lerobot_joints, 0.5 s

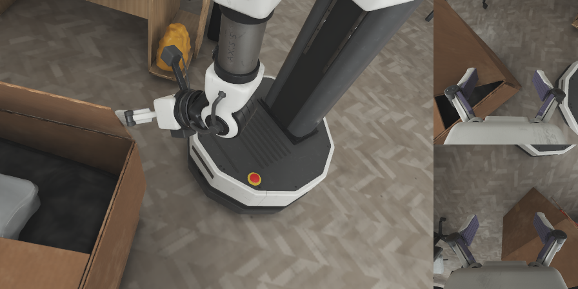R joints 133 7 136 51 6 -56, 382 -270 734, 0 0 -100, 0 100 0, 96. L joints 103 -18 109 -46 56 154, 502 2 633, 32 -69 -65, -94 -15 -31, 96. Torso joints 525. Camera 659 332 1111, -43 -34 -83, -82 54 20
{"right_j1.pos": 132.6, "right_j2.pos": 6.8, "right_j3.pos": 136.1, "right_j4.pos": 51.1, "right_j5.pos": 5.9, "right_j6.pos": -56.0, "right_grip.pos": 100, "left_j1.pos": 103.4, "left_j2.pos": -18.3, "left_j3.pos": 108.7, "left_j4.pos": -46.2, "left_j5.pos": 56.5, "left_j6.pos": 154.1, "left_grip.pos": 100, "t1.pos": 525.2}

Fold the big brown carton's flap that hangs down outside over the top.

{"right_j1.pos": 132.6, "right_j2.pos": 6.8, "right_j3.pos": 136.1, "right_j4.pos": 51.1, "right_j5.pos": 5.9, "right_j6.pos": -56.0, "right_grip.pos": 100, "left_j1.pos": 105.0, "left_j2.pos": -17.8, "left_j3.pos": 97.6, "left_j4.pos": -46.0, "left_j5.pos": 27.2, "left_j6.pos": 160.2, "left_grip.pos": 100, "t1.pos": 525.1}
